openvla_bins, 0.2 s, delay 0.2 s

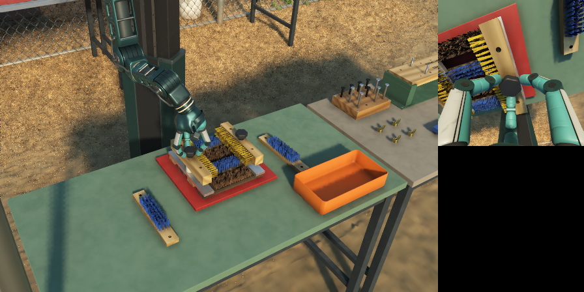R -94 13 1485, -5 79 61, -96 -20 19, 37, tips 0 -28 151, 22 13 152, -24 14 152. Base. Camera 1044, 4 -79 -61

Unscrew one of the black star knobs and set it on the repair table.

128 128 128 129 131 131 36 128 135 125 117 122 123 139 121 123 128 128 128
